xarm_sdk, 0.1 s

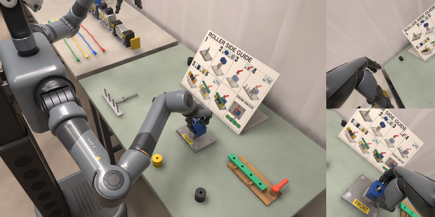R 519 -333 92, 0 0 -100, 100 4 0, 38, tips 17 20 123, 26 75 124, 6 75 124, -14 43 57. L 543 270 338, 0 0 -100, -100 0 0, 96, tips 17 13 122, 29 -106 123, 6 -107 125, -18 -107 121. Base. Camera 19 -886 892, 38 61 -70, 85 -53 0
right.set_servo_cartesian([519.2, -333.1, 91.7, 180.0, 0.1, 92.5])
right.set_gripper_position(341)
right.move_thumb(17.1, 19.8, 123.4)
right.move_index(26.1, 74.6, 124.4)
right.move_middle(5.6, 74.9, 124.4)
right.move_ring(-13.6, 42.9, 56.6)
left.set_servo_cartesian([543.3, 270.0, 338.3, 179.9, 0.0, -90.0])
left.set_gripper_position(850)
left.move_thumb(16.9, 12.6, 122.0)
left.move_index(29.1, -106.0, 123.5)
left.move_middle(5.6, -106.9, 124.6)
left.move_ring(-18.0, -107.0, 121.0)
base.move(0.0, 0.0, 0.0)

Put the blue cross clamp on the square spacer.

right.set_servo_cartesian([518.8, -332.9, 91.7, 180.0, 0.1, 92.5])
right.set_gripper_position(211)
right.move_thumb(18.1, 36.8, 119.9)
right.move_index(25.6, 66.0, 123.0)
right.move_middle(5.6, 66.8, 122.2)
right.move_ring(-13.5, 43.0, 56.6)
left.set_servo_cartesian([543.2, 270.1, 338.3, 179.9, 0.0, -90.0])
